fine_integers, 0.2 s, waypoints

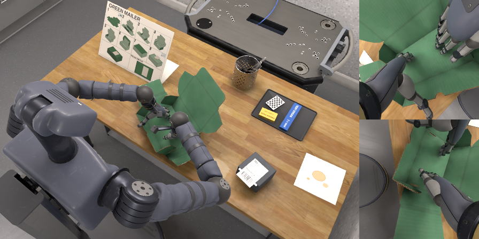R 435 -89 797, -34 -39 -86, 57 64 -52, 29, tips 56 104 74, 26 141 100, 5 155 100, -18 144 98, -40 123 85. L 489 90 786, -39 14 -91, -86 29 42, 96, tips 15 36 106, 21 -130 107, 3 -129 109, -13 -131 104, -30 -124 84. Base. Camera -102 -491 2063, 45 32 -83, 59 -81 0
43546,-8891,79741,-10138,-26768,7502,2879,5579,10393,7417,2631,14092,10026,454,15453,10038,-1796,14448,9781,-3969,12257,8487,48885,9014,78637,16598,-23193,-5079,9600,1528,3637,10594,2105,-12980,10652,348,-12903,10946,-1273,-13086,10391,-3040,-12422,8442,0,0,0

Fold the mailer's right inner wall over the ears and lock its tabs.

43634,-9242,79163,-9699,-26698,8001,2799,5529,10479,7430,2717,14303,9732,436,15280,10306,-1797,14422,9804,-3991,12315,8509,48423,9015,77958,16545,-22729,-5458,9600,1554,3603,10659,2103,-12979,10651,461,-13853,10616,-1278,-13076,10397,-3051,-12473,8352,8,-2,-1
